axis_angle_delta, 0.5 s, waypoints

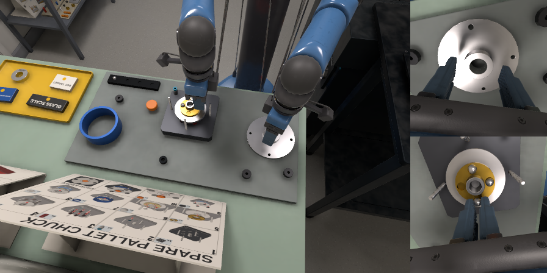R 479 -95 92, 0 0 -100, -99 -11 0, 10. L 486 117 56, 0 0 -100, 97 -26 0, 65. Base. Camera 853 40 659, -44 -14 -89, -29 96 -1

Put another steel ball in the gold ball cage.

right position: 0.0 0.0 -1.4; gripper: 2.5
left position: 0.0 0.0 0.0
base: 0.0 0.0 0.0
